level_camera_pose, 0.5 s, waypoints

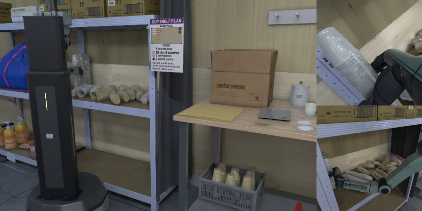R -818 302 2781, -8 28 96, 99 -7 10, 81, tips 13 2 148, 27 102 150, 5 102 150, -16 101 145. Base. Camera 1326, 0 23 97, 100 1 0
R296576945492528596599493510081t500500500i500500500m500500500r500500500 B500500500

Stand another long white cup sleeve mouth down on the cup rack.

R296575941492528596599492510080t500501500
